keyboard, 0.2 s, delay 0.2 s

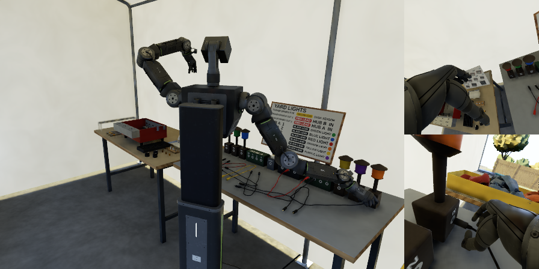R 833 715 1201, 45 88 18, 60 -14 -79, 13, tips 14 21 90, 14 58 91, 5 37 61, -8 33 53, -18 33 48. L -65 105 1855, 0 100 0, -38 0 -93, 81, tips 13 10 103, 18 -89 104, 3 -90 105, -11 -90 102, -24 -88 86. Base. Camera 1570, 0 28 96, 100 0 0

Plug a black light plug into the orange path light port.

R> w1 x2 thumb -1 2 0 index 0 -2 0
